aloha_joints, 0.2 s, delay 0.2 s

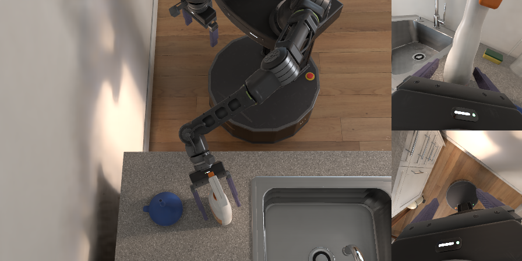R joints -64 18 -27 100 -8 77 40, 391 14 228, 0 0 -100, 0 -100 0, 110. L joints 20 65 30 60 -120 78 111, 740 454 71, 34 84 -42, 93 -37 0, 100. Torso joints 592. Camera 932 694 1522, -20 -31 -93, -72 69 -7
[0.347, 1.137, 0.522, 1.056, -2.103, 1.362, 1.929, 0.91, -1.113, 0.307, -0.468, 1.741, -0.142, 1.344, 0.700, 1.00, 0.592]

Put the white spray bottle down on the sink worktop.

[0.124, 0.964, 0.285, 1.247, -1.847, 1.392, 2.034, 1.00, -1.113, 0.307, -0.468, 1.741, -0.142, 1.344, 0.700, 1.00, 0.592]
